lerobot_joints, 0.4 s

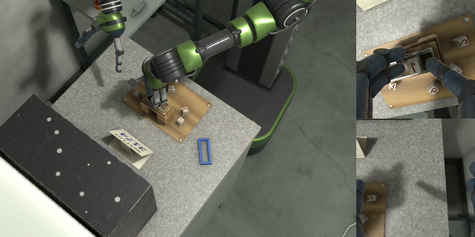R joints 27 -6 104 49 -84 51, 532 -324 171, 63 -8 -78, -5 -100 6, 126, tips 0 -75 146, 12 74 147, -12 74 147. L joints -33 25 61 33 -78 83, 544 -128 107, 22 1 -98, -51 -85 -13, 25, tips 0 21 145, 12 -20 146, -12 -21 147. Torso joints 843. Camera 1011 249 1324, -34 -21 -92, -52 86 0
{"right_j1.pos": 26.9, "right_j2.pos": -6.0, "right_j3.pos": 104.1, "right_j4.pos": 49.0, "right_j5.pos": -84.0, "right_j6.pos": 51.4, "right_grip.pos": 100, "right_thumb_x.pos": 0.0, "right_thumb_y.pos": -74.9, "right_thumb_z.pos": 145.6, "right_index_x.pos": 11.5, "right_index_y.pos": 73.6, "right_index_z.pos": 146.7, "right_middle_x.pos": -11.5, "right_middle_y.pos": 73.6, "right_middle_z.pos": 146.7, "left_j1.pos": -32.8, "left_j2.pos": 25.5, "left_j3.pos": 61.1, "left_j4.pos": 33.4, "left_j5.pos": -78.1, "left_j6.pos": 82.7, "left_grip.pos": 20, "left_thumb_x.pos": 0.0, "left_thumb_y.pos": 21.3, "left_thumb_z.pos": 145.4, "left_index_x.pos": 11.5, "left_index_y.pos": -20.5, "left_index_z.pos": 146.0, "left_middle_x.pos": -11.5, "left_middle_y.pos": -20.6, "left_middle_z.pos": 146.6, "t1.pos": 843.1}

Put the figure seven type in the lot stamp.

{"right_j1.pos": 26.9, "right_j2.pos": -6.0, "right_j3.pos": 104.1, "right_j4.pos": 49.0, "right_j5.pos": -84.0, "right_j6.pos": 51.5, "right_grip.pos": 100, "right_thumb_x.pos": 0.0, "right_thumb_y.pos": -74.8, "right_thumb_z.pos": 145.6, "right_index_x.pos": 11.5, "right_index_y.pos": 73.6, "right_index_z.pos": 146.8, "right_middle_x.pos": -11.5, "right_middle_y.pos": 73.6, "right_middle_z.pos": 146.8, "left_j1.pos": -31.9, "left_j2.pos": 24.4, "left_j3.pos": 66.9, "left_j4.pos": 33.9, "left_j5.pos": -84.9, "left_j6.pos": 79.9, "left_grip.pos": 20, "left_thumb_x.pos": 0.0, "left_thumb_y.pos": 22.1, "left_thumb_z.pos": 145.5, "left_index_x.pos": 11.5, "left_index_y.pos": -20.8, "left_index_z.pos": 147.0, "left_middle_x.pos": -11.5, "left_middle_y.pos": -21.5, "left_middle_z.pos": 146.5, "t1.pos": 843.1}
